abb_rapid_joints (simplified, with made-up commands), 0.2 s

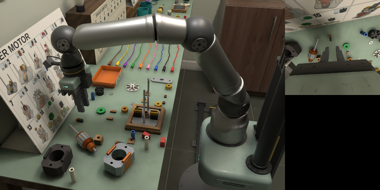R joints -44 30 -30 70 16 89 20, 536 244 69, -10 0 -100, -8 -100 0, 22. Torso joints 250. Camera 210 873 597, 17 -80 -58, -98 -20 0
MoveAbsJ [-43.7,30.0,-30.0,69.8,16.3,89.1,20.2], v10, fine, tool0;
g_MoveTo 22.2;
Set_torso [249.9];

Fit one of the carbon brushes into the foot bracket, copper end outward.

MoveAbsJ [-40.6,34.9,-28.8,65.8,18.8,90.4,18.9], v200, fine, tool0;
